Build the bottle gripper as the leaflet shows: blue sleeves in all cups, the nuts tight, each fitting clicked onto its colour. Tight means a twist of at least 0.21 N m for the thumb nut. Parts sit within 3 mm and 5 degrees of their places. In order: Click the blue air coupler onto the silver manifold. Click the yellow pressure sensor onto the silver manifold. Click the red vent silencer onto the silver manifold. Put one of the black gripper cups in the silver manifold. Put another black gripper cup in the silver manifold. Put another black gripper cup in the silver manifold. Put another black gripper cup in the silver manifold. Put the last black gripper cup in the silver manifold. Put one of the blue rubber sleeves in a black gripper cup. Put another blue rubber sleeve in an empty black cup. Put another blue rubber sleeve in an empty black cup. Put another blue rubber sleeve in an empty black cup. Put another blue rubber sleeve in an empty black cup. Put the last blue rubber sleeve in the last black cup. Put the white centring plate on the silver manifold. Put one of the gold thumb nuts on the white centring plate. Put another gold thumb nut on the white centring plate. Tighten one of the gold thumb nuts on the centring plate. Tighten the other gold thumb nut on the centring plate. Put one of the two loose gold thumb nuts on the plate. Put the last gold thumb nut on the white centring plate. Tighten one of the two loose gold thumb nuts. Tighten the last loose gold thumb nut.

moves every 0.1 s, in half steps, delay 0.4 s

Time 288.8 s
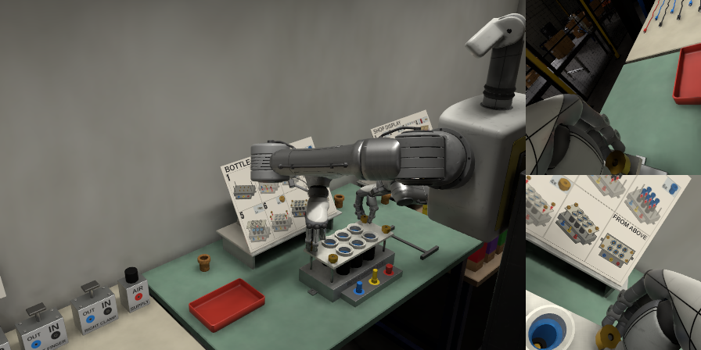C525 R587720629500600500449500586023t515530635i526570637m506568636r489546560e685694613 L536720587500600500507500600023t515470634i526431636m507431636r489453560e504632546

R499498496500448500500t499496499i499505499m500504499 L502498498500450500500t499504500i499497500m500496500
R502498498500416500500t499496500i499506500m501507499r500498505 L502498498500420500500t500503500i499497499m500496500
R502498498498396500500t500498500i500504500m501506498r500499506e558396605 L500498498500400500500t500502500m500497500
R502496500498390502500m501503499r500499506 L497500496500392500500i500498500r500502504
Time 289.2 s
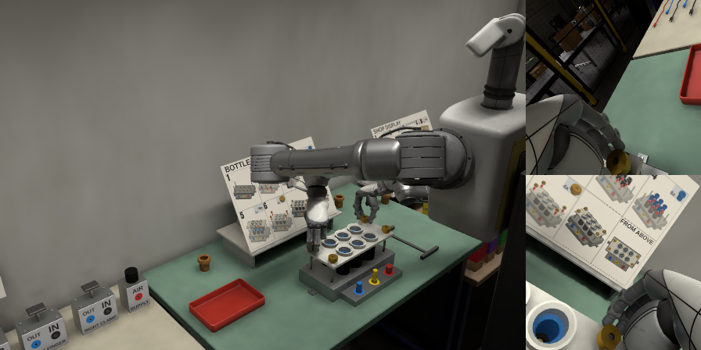C525 R587720629500600500437500578026t515529635i526571636m506570637r489546560e688691617 L537720587500600500494500600026t515471634i527428636m507429635r489453560e504633544

R500496500498388502500t500501500i500499500m500499500r500499506 L497500496500392500500r500503507e464506422
R500496500496388501500 L497498494502392498500r500503507
R500494502496390501500i500499500r500499503 L497498494502392498500r500501506e466500406
R501494504496394501500e418376577 L497498494502394500500r500500504
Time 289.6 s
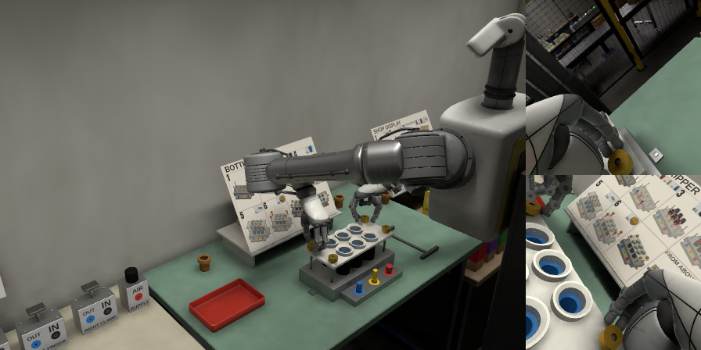C525 R587720628501600501402501518035t514526634i526576636m507577635r489545566e698672637 L537720587499600500432500573032t515474634i526425635m507425635r489454561e498636534

R501496504498394500500r500500501 L499498496502396500500r500500503
R500494498498390500500 L499498496502394500500
R499492496498390498500 L501500494504394499500e492514404
R499494496497394496500 L507498495504398497500e516572390
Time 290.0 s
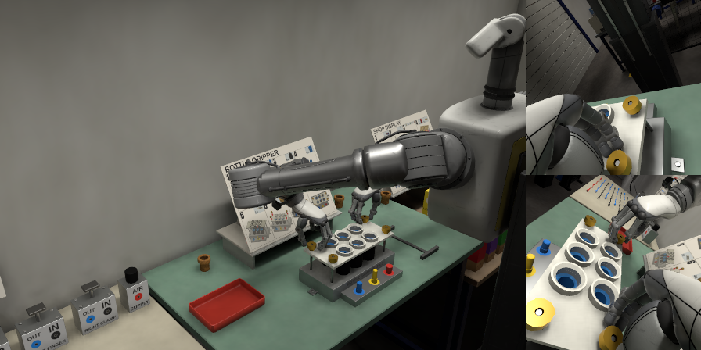C525 R587721629501600501419501441033t515526634i526575636m507575635r489544571e688644657 L536720587499600499400499503032t515474634i526425636m507425635r489457570e491635515

R497496496497396496500 L507496495504400497500e544620388
R497496496500392498500 L503498495504396501500e566638401
R499498496500388498500 L502500498505394503500
R502498498501386496500 L504500499505390503500
